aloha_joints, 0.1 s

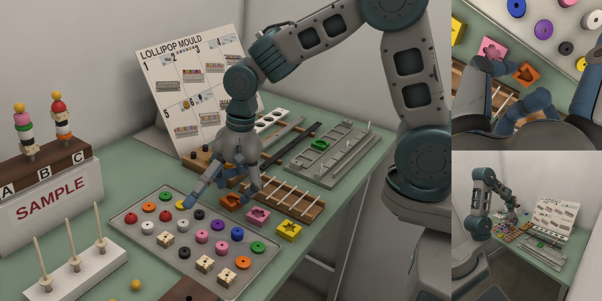R joints -19 3 19 116 -4 44 27, 549 172 896, 1 5 -100, 99 -13 0, 51, tips 0 -35 157, 129 0 133, 0 35 157, 23 0 99. Torso joints 586. Base. Camera 125 749 1434, 52 -67 -52, -77 -63 4
[-0.337, 0.050, 0.328, 2.028, -0.068, 0.764, 0.466, 0.32, 0.000, -0.035, 0.157, 0.129, 0.000, 0.133, 0.000, 0.035, 0.157, 0.023, 0.000, 0.099, 0.586, 0.000, 0.000, 0.000]

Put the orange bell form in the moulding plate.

[-0.337, 0.049, 0.356, 2.038, -0.065, 0.725, 0.463, 0.32, 0.000, -0.035, 0.157, 0.129, 0.000, 0.133, 0.000, 0.035, 0.157, 0.023, 0.000, 0.099, 0.586, 0.000, 0.000, 0.000]
